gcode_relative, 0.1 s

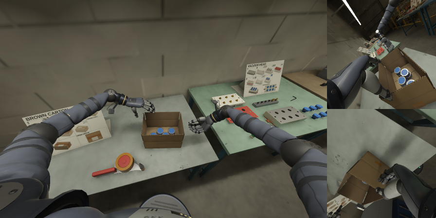R 571 -95 977, -18 97 -17, 3 -17 -99, 16, tips 15 32 124, 21 63 126, 4 63 125, -13 63 122, -28 65 109. L 559 200 1039, 7 -37 -93, -17 91 -38, 96, tips 15 12 123, 22 -106 124, 4 -107 125, -13 -107 122, -28 -104 102. Base. Head 9 47. Camera 129 13 1572, 67 11 -73, 16 -99 0

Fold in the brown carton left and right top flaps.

T1 G91 G1 X-0.2 Y1.5 Z-2.1 A0.0 B0.0 C0.0 S16.1
T2 G91 G1 X0.2 Y-1.0 Z-5.6 A0.0 B0.0 C-0.3 S96.0
